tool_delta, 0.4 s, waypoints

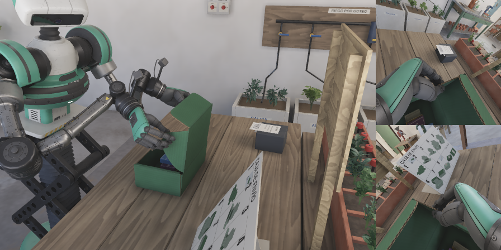R -53 426 859, 85 53 2, -8 16 -98, 0, tips 16 37 124, 22 49 125, 6 50 124, -13 49 122, -27 49 109. L 28 425 1079, 66 52 -54, -53 -19 -83, 0, tips 15 -38 124, 20 -50 125, 5 -52 124, -12 -51 121, -27 -49 109. Base. Camera 1406, 0 41 91, 100 0 0

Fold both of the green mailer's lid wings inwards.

R499487505496502508500t503533484i496481491m500492496r502492496l500501500 L499504503498500500500t504468484i499518491m500508496r500503499l500500500 B500500500
